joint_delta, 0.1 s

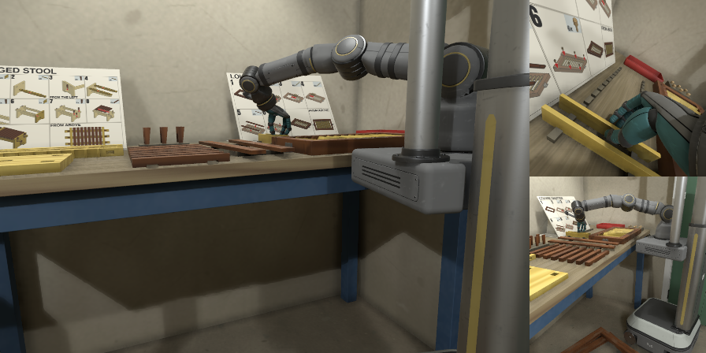R joints -32 71 35 36 -72 94 138, 562 293 834, 30 4 -95, 21 -98 2, 12, tips 13 27 105, 18 51 105, 3 52 105. Torso joints 455. Base. Camera -605 500 893, 98 -13 -17, -14 -99 -2

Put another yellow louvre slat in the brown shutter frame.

R503494501514501498508501t500500500m500499500
